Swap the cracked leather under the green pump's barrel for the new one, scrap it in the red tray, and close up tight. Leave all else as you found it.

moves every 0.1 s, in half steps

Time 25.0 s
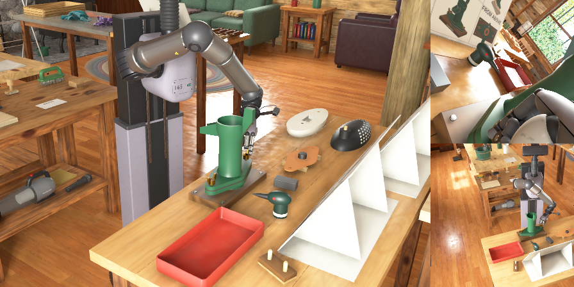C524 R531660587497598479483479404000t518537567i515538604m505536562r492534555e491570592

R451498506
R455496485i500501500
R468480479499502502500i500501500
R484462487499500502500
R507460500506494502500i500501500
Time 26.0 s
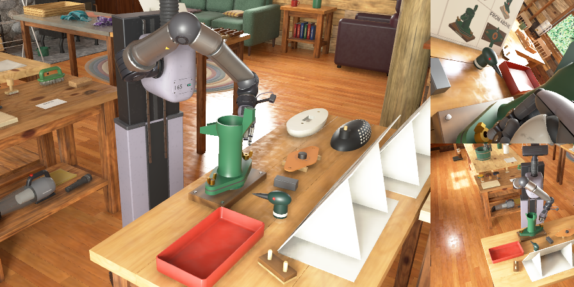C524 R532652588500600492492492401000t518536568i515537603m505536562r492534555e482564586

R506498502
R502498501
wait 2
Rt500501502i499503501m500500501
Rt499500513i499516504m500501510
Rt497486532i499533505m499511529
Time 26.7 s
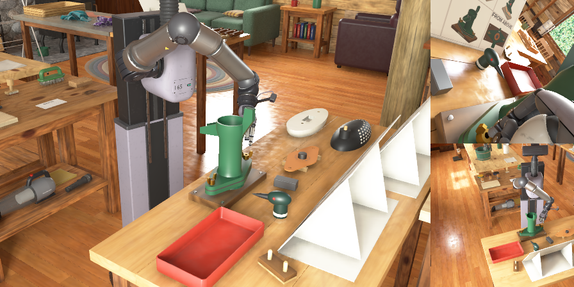C524 R532652588500600493493493401000t517537575i514544606m505536568r492534555e482564586

Rt496462535i503544501m499537540
Rt496456523m500549532
Rt498465506i505525496m501541515
Rt499482498m501524502
Rm501509499
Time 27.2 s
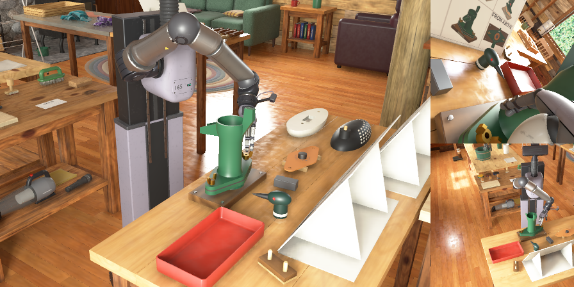C524 R532652588500600493493493401080t513491604i519587605m505588606r492534555e482564586

hold
Rt500507501i501497500m500498499
R496504495503494499500t500511501i501495501m500489500
R490510486507490500500t500511501i500492500m500488500
R485516478509486501500t500512500i500492499m500488500
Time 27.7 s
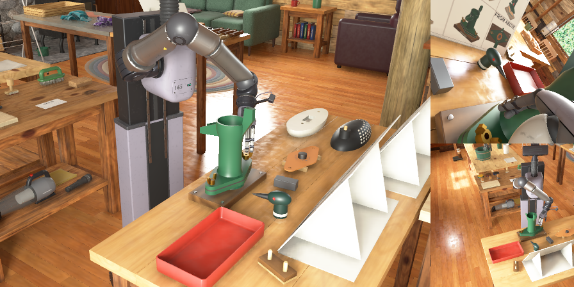C524 R531653586500600495496495400066t513501605i520579607m505579605r492534555e480564584

R485520478510486499500t500512500m500488500
R488532485507488500500t500512500i500492499m500488500
R491542492504492501500t500506500i500489500m500493500
R497538498t500505500i500493500m500495500
R500526500i500495500m500497500
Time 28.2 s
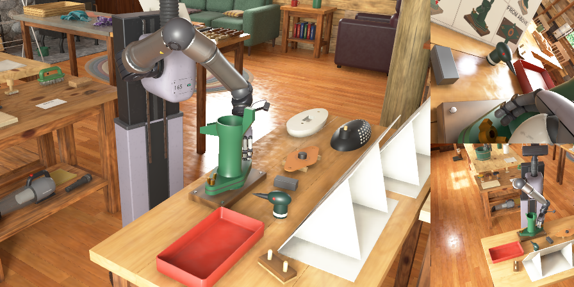C524 R529660583500600499503499400041t513513605i520567605m505566605r492534555e478566580

Rt500502500i500499500m500498500
R499504502t500509499i500495500m500495499r500500499
Rt500502500i500498500m500498500r499500500
Rt500509498i500495499m500494499r500500498
Rt500504500i500494500m500495500r500500501
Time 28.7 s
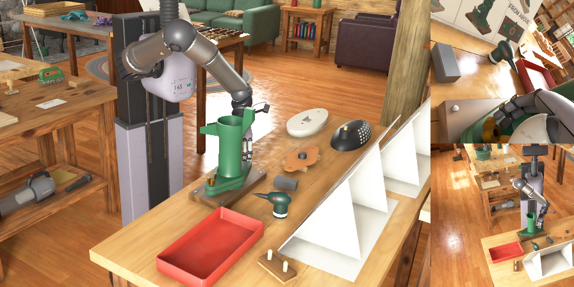C524 R529661583500600500503500400028t513520604i520562605m505560605r491534554e479567580

Rt500510500i500489500m500489500
Ri500489501r500500501
Rt500504499i500499499m500498499
Rt501511496i499499498m500498498r500500497
Rt502518493i499496497m500496497
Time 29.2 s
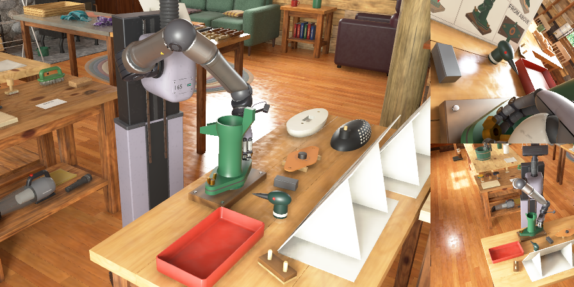C524 R529661584500600500503500400014t513526604i519554604m505552604r492534554e479567580

hold
Rt502519493i499492498m500493498r500500498
Rr500500498
Rr500500498
Rt502519493i499492498m499494498r500500498
